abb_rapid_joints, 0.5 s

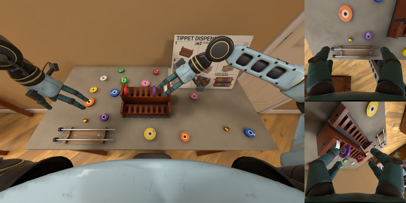R joints 84 57 -79 117 111 -65 -81, 413 -64 189, -3 62 -79, -73 52 44, 69, tips 19 -43 131, 19 43 131, -19 42 131, -19 -43 131. L joints 22 107 -13 132 -72 87 -53, 330 341 191, 0 0 -100, 0 -100 0, 112, tips 19 66 131, 19 -66 131, -19 -66 131, -19 66 131. Torso joints 704. Base. Head 0 58. Camera 121 1 539, 53 0 -85, 0 -100 0
T_ROB_R: MoveAbsJ [83.7,56.5,-79.1,117.4,110.8,-64.5,-80.7], vmax, fine, tool0;
T_ROB_R: g_MoveTo 69.3;
T_ROB_R: Set_thumb [18.6,-43.0,131.0];
T_ROB_R: Set_index [18.6,42.5,130.8];
T_ROB_R: Set_middle [-18.6,42.4,131.3];
T_ROB_R: Set_ring [-18.6,-42.9,131.2];
T_ROB_L: MoveAbsJ [22.5,106.7,-13.2,132.3,-71.8,86.9,-53.3], vmax, fine, tool0;
T_ROB_L: g_MoveTo 111.7;
T_ROB_L: Set_thumb [18.6,66.1,131.0];
T_ROB_L: Set_index [18.6,-66.1,131.0];
T_ROB_L: Set_middle [-18.6,-66.1,131.0];
T_ROB_L: Set_ring [-18.6,66.1,131.0];
Set_torso [703.8];
Set_base [0.0,0.0,0.0];
Set_head [0.1,58.1];

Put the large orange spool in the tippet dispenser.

T_ROB_R: MoveAbsJ [77.3,62.1,-80.4,123.4,114.6,-53.0,-64.9], vmax, fine, tool0;
T_ROB_R: g_MoveTo 69.7;
T_ROB_R: Set_thumb [18.5,-43.2,131.0];
T_ROB_R: Set_index [18.6,42.8,130.8];
T_ROB_R: Set_middle [-18.6,41.9,131.3];
T_ROB_R: Set_ring [-18.6,-44.0,131.2];
T_ROB_L: MoveAbsJ [22.3,106.7,-14.0,132.6,-72.4,86.2,-53.2], vmax, fine, tool0;
Set_torso [708.1];
Set_base [-0.1,-0.1,0.0];
